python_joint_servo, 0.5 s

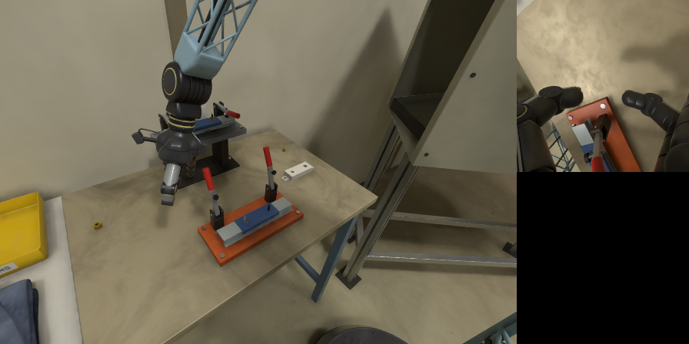R joints 4 63 15 90 14 28 38, 770 177 140, -1 34 -94, 68 -69 -25, 49, tips 0 -37 159, 30 122 160, 0 35 162, -30 124 157. Torso joints 811. Base. Camera 334 421 583, 45 -65 -62, -80 -60 5
arm.servo_j([0.068, 1.105, 0.263, 1.567, 0.237, 0.486, 0.670])
arm.gripper.move(0.049)
arm.move_thumb(0.000, -0.037, 0.159)
arm.move_index(0.030, 0.122, 0.160)
arm.move_middle(0.000, 0.035, 0.162)
arm.move_ring(-0.030, 0.124, 0.157)
torso.move(0.811)
base.move(0.000, 0.000, 0.000)

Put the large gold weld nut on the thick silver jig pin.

arm.servo_j([-0.107, 1.244, 0.212, 1.369, 0.322, 0.205, 0.809])
arm.move_thumb(0.000, -0.038, 0.160)
arm.move_index(0.030, 0.125, 0.156)
arm.move_middle(0.000, 0.036, 0.162)
arm.move_ring(-0.030, 0.125, 0.157)
